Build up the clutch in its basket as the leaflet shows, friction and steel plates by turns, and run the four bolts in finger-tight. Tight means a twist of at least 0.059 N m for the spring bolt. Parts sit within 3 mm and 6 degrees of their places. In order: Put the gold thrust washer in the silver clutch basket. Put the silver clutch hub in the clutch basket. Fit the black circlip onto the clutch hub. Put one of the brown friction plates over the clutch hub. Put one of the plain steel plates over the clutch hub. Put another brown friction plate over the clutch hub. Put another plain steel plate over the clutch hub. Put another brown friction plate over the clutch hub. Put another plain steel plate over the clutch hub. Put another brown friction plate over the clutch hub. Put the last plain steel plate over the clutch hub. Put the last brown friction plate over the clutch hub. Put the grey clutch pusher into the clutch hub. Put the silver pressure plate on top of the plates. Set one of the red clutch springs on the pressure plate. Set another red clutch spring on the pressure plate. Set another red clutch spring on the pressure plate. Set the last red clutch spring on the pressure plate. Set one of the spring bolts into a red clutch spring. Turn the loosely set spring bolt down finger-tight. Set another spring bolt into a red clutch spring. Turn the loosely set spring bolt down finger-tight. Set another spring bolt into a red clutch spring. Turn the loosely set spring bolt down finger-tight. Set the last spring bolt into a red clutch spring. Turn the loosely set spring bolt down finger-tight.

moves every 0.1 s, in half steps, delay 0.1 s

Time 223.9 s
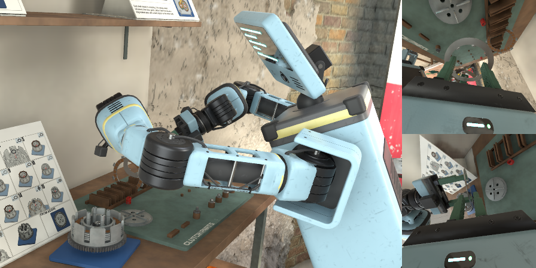C514 R474600601421555471530574560021e541572690 L464608598530575559446462575058e483575497

R517492521508502497500 L499502496498498500500
R506504529519502495500e510470503 L495502489496494499500
R495514536525502493500 L491504479490490501500
R488520541529502492500 L486506468486484500500
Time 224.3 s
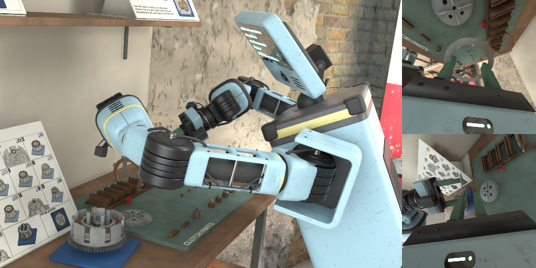C514 R477600606422559477532568567021e543568692 L464608596528576558444464574058e483575496

R486526544534504491500 L484508459482480501500
R486526544534504491500 L479508451478478501500
R486526544534504491500 L479510447476476501500
R484524544534502491500 L479510447478476501500
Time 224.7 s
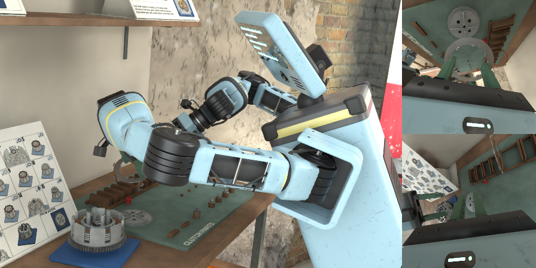C514 R474605616426567495537547580021e543563691 L460610587520584550433474569058e485571492

R486524544534502491500 L479510447478476501500
R485524546534504491500 L479508447477476503500
R483522546534504491500 L479508447475476503500e512478488
R486522544534504491500e491484477 L480508445476476501500
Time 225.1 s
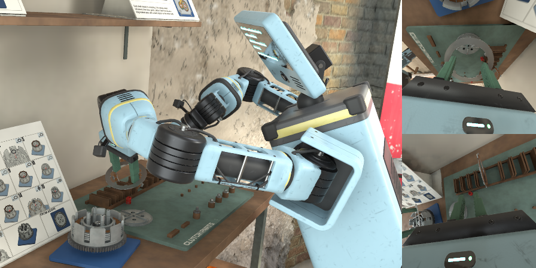C514 R471610625431571511541526587021e542561687 L456612576511591540422483561058e488568488

R486524542532504490500 L480508445478476501500
R481522536525502493500 L480506445478476501500
R476528529515502496500 L481510447476476501500
R475532523507500497500 L481510447477476503500
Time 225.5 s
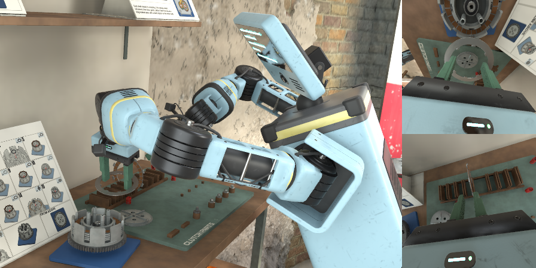C514 R467616634436571530544502590021e540559683 L451614563504597523411493546058e490565485

R475528517502500498500 L480514445477478503500
R482520510 L480518443480480501500
R489512505 L482522445482482499500e505496493
R496506501 L485526451484484500500
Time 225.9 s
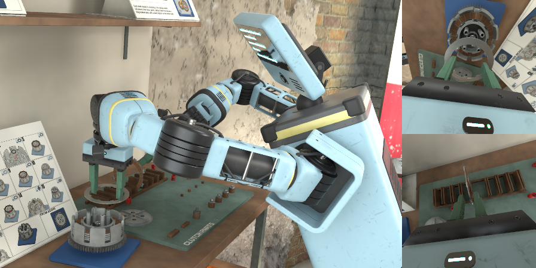C514 R462621638437571531544500590021e538562682 L447616553501600509406498533058e491565484

L487528462488488500500
L491530477494492501500
L496528487496496501500
L499528496
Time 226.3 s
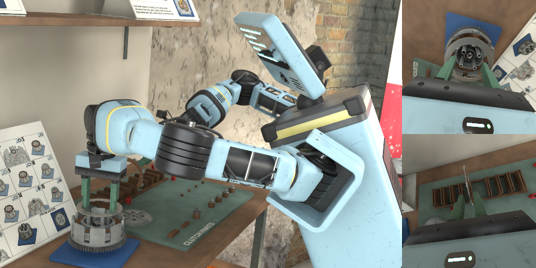C514 R462621638437571531544500590021e538563682 L444623544500600500403500524058e491566482

L500524500
L500516502
L500508502
hold
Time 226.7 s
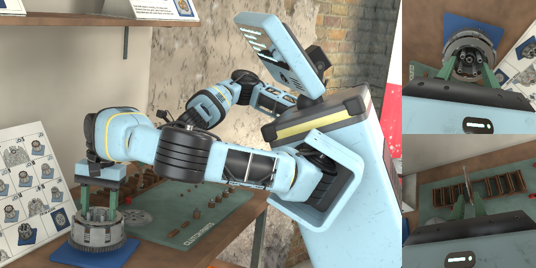C514 R462621638437571531544500590021e538563682 L444628544500600500403500524058e491567482

hold
L500500500
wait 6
R498502502
R493506503500500500497
R491512505500500500507 L500502500
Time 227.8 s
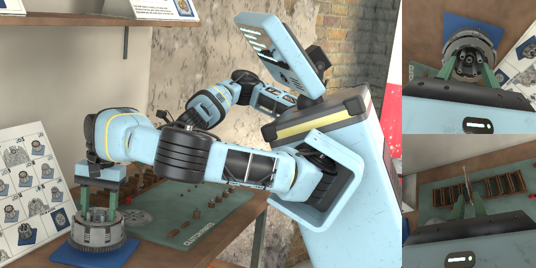C514 R461622638437571531544500590021e538563682 L444628544500600500403500524058e491567483

R489514509500500502496 L500504502500502500500
R485516508 L500506502
R485516508500500500500 L500506500
R489514507 L500506500
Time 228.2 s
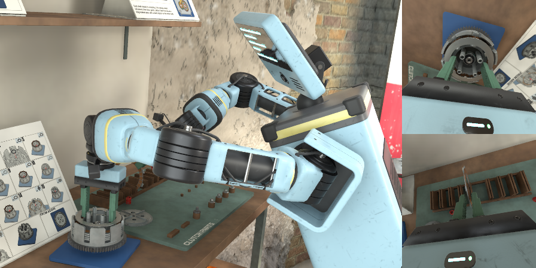C514 R459625640436570531544501590014e537565682 L444629544500600500403500525058e490568483

R491508505500500500486 L500506500
L500504500
L500504500
L500502500
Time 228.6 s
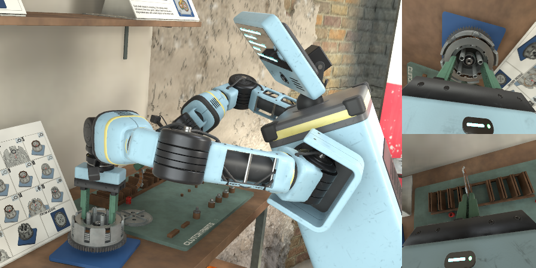C514 R457626640436571531544500590002e537566682 L444630544500600500403500525058e490568483

hold
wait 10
L500500500500500500492
hold
hold
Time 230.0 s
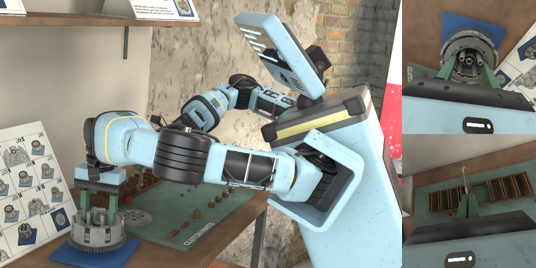C514 R457626640436570531544501590002e537566682 L444630544500600500403500525058e490568483

hold
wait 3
L500500500500500500505
hold
hold
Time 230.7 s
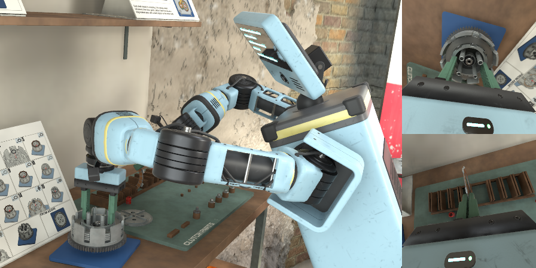C514 R457626640436571531544501590002e537566682 L444630544500600500403500525055e490568483

L500500500500500500497
L500498500
R500496500 L500496500
R500490500 L500490500
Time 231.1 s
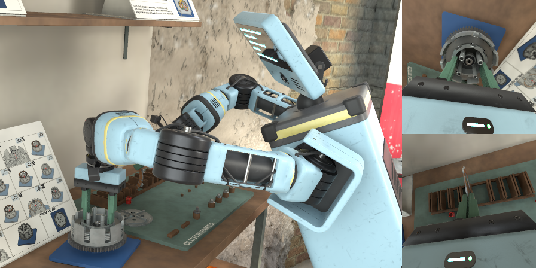C514 R457626640436571531544501590002e537566682 L444630544500600500403500525052e490568483

R502480500 L500482500
R504474499 L500474500
R507468497 L500468502502502500500
R511462493 L501462508504504501500
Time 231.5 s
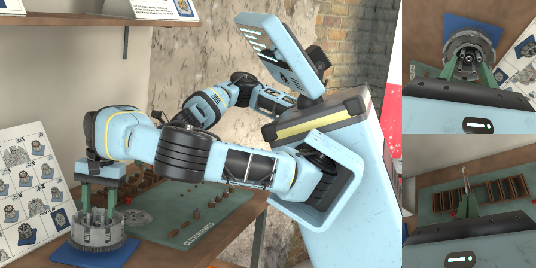C514 R457623640436570531544501590002e538564682 L444626544500600500403500525052e491567483

R518454490 L506462517508508499500
R527450484498500500500 L508466529512514498500
R536450477496500501500 L511470538518520499500e502492500
R541452467492500503500 L514472544522522499500
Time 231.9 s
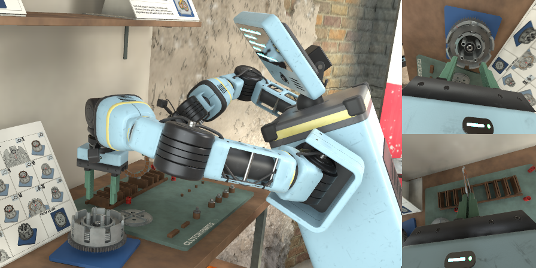C514 R462612637436571530544501590002e540559683 L445618549501600507405498533052e491565483

R548452460487498504500 L514472546524524499500
R547456456483498504500 L516474547524524499500
R537464455479498505500 L516474547524524499500
R523478455475498507500 L515474549524524499503
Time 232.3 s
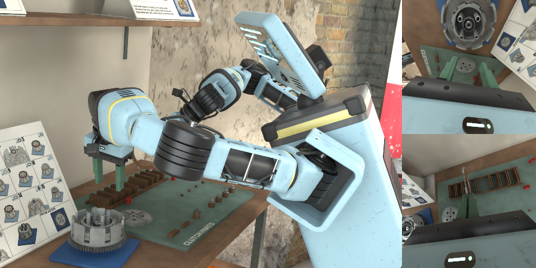C514 R472602629434571522543512589002e543553684 L448612559504597524413491548052e491565483

R508494455473498506500 L513474548523524497500
R500502456471498508500 L514474546523524497495
R496504455466496509500 L516474547524524499500
R496504457466496509500 L518472547524524499500
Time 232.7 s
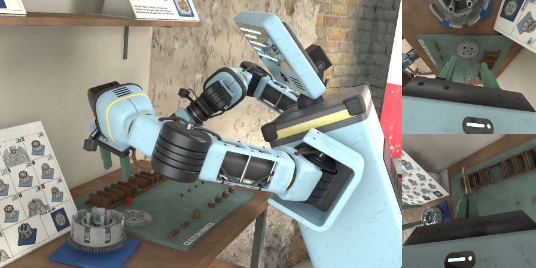C514 R474600619429571506541533585002e543555686 L451606569511591539423483561050e490567485

R496504457468496510500e497526510 L518472547522524499500
R496504457468496510500 L518474547522524499500e492502517
R496502459466496509500 L520482547523522497500
R496500459466498509500 L520490547518518499500
